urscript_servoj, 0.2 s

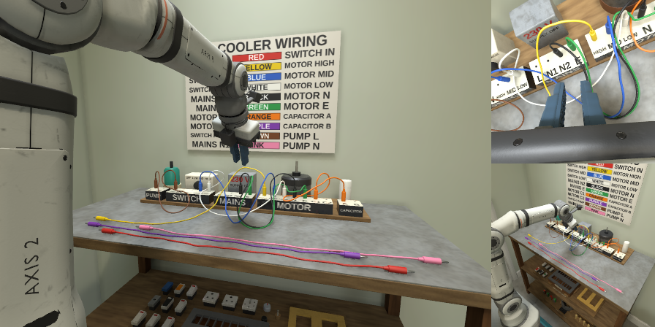R joints 8 -2 97 7 50 11, 583 -49 171, 58 2 -82, -29 -93 -23, 17. Torso joints 200. Camera -55 -208 248, 97 22 -14, 22 -97 0
servoj([0.1339, -0.0304, 1.6972, 0.1276, 0.8700, 0.1914])
rq_move(216)
set_torso([0.200])

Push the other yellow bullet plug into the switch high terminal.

servoj([0.0658, -0.0227, 1.6643, 0.1026, 0.9841, 0.4061])
